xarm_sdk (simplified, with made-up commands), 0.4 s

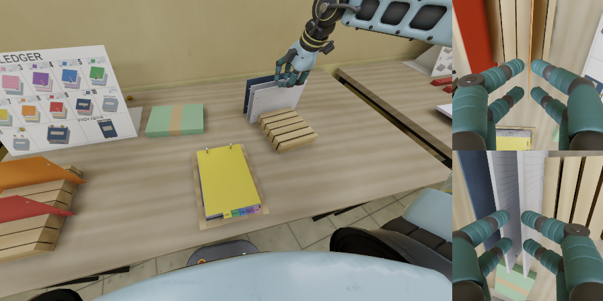R 573 -297 170, 31 5 -95, -94 -15 -31, 12, tips 18 -27 131, 19 1 127, -19 2 127, -19 -27 131. L 391 462 211, -2 -3 -100, 100 7 -2, 6, tips 18 11 131, 19 -11 131, -19 -12 131, -19 11 131. Base. Camera 125 -12 446, 58 -11 -80, -18 -98 0
right.set_servo_cartesian([573.1, -297.2, 170.4, -161.8, 0.1, -80.9])
right.set_gripper_position(89)
right.move_thumb(18.1, -26.9, 130.8)
right.move_index(18.6, 1.1, 127.2)
right.move_middle(-18.6, 1.9, 127.1)
right.move_ring(-18.6, -27.0, 130.9)
left.set_servo_cartesian([390.7, 461.9, 211.4, -178.9, 1.4, 94.1])
left.set_gripper_position(48)
left.move_thumb(18.3, 11.1, 130.9)
left.move_index(18.6, -11.4, 130.7)
left.move_middle(-18.6, -11.7, 131.2)
left.move_ring(-18.6, 11.5, 130.7)
base.move(0.0, 0.0, 0.0)

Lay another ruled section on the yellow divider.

right.set_servo_cartesian([573.2, -297.1, 170.4, -161.8, 0.0, -80.9])
right.set_gripper_position(90)
right.move_index(18.6, 0.9, 127.5)
right.move_middle(-18.6, 2.5, 127.7)
right.move_ring(-18.6, -27.3, 131.0)
left.set_servo_cartesian([392.5, 485.4, 180.8, -180.2, 0.2, 92.1])
left.set_gripper_position(49)
left.move_thumb(18.3, 11.3, 131.0)
left.move_index(18.6, -11.7, 130.8)
left.move_middle(-18.6, -11.9, 130.5)
left.move_ring(-18.6, 11.7, 130.6)
base.move(-0.1, 0.0, 0.0)
